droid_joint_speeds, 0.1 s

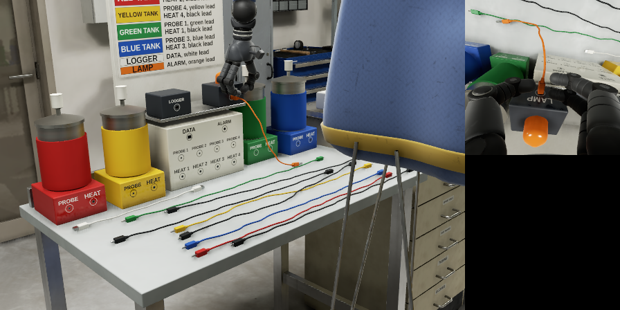R joints 101 54 -110 95 -73 -1 45, 825 -445 268, 13 -2 -99, 7 100 -1, 22, tips 0 -23 159, 15 22 160, -15 22 160. Torso joints 855. Base. Camera -270 896 575, 62 -73 -28, -77 -64 -3

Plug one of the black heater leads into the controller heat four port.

[0.09, 0.04, -0.10, 0.15, -0.03, -0.01, 0.27, 0.85, 0.000, 0.000, 0.000, 0.000, 0.000, 0.000, 0.000, 0.000, 0.000, 0.025, 0.000, 0.000, 0.00]
